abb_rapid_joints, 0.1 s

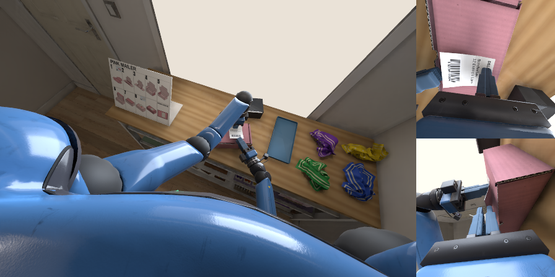R joints -5 -15 90 -73 34 -21, 495 -59 89, 79 61 -5, -5 -1 -100, 9. L joints -25 36 59 0 -96 -53, 589 -24 78, 0 1 -100, 98 21 0, 0. Torso joints 753. Camera 92 15 820, 45 11 -88, 24 -97 0
T_ROB_R: MoveAbsJ [-5.1,-14.9,90.1,-72.6,34.1,-21.1], vmax, fine, tool0;
T_ROB_R: g_MoveTo 8.6;
T_ROB_L: MoveAbsJ [-25.3,36.4,59.1,-0.3,-95.8,-52.5], vmax, fine, tool0;
T_ROB_L: g_MoveTo 0.0;
Set_torso [753.3];

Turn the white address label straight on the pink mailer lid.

T_ROB_R: MoveAbsJ [-3.4,-16.4,91.2,-73.1,35.9,-21.0], vmax, fine, tool0;
T_ROB_R: g_MoveTo 9.3;
T_ROB_L: MoveAbsJ [-25.3,36.5,58.5,-0.3,-95.5,-52.5], vmax, fine, tool0;
